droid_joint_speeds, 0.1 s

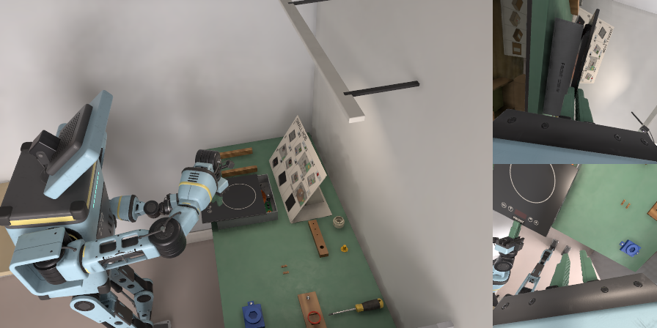R joints 100 4 -83 70 89 -98 23, 492 20 309, 2 0 -100, 68 -73 1, 20. L joints -16 8 -8 108 69 12 26, 403 244 74, 100 1 -2, 2 1 100, 5. Torso joints 516. Base. Camera 530 -1022 1454, 6 73 -68, 98 -16 -8

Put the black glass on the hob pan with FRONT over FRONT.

[0.00, -0.01, 0.00, -0.02, 0.00, 0.00, -0.01, 0.82, 0.04, -0.09, 0.08, 0.00, 0.04, -0.12, -0.09, 1.00, 0.000, 0.000, 0.000, 0.00]
